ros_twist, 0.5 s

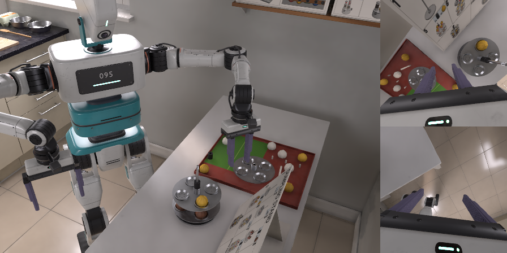R 409 -251 938, 0 0 -100, 1 -100 0, 128. L 516 354 965, 9 -1 -100, -4 -100 0, 54. Base. Camera 1292 -235 1758, -74 37 -56, 44 90 2

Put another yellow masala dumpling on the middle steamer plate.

right_twist: {linear: {x: 0.000, y: 0.000, z: 0.000}, angular: {x: 0.00, y: 0.00, z: 0.00}}
right_gripper: {position: 0.128}
left_twist: {linear: {x: 0.021, y: 0.224, z: -0.036}, angular: {x: 0.01, y: -0.16, z: 0.36}}
left_gripper: {position: 0.054}
cmd_vel: {linear: {x: 0.000, y: 0.000}, angular: {z: 0.000}}
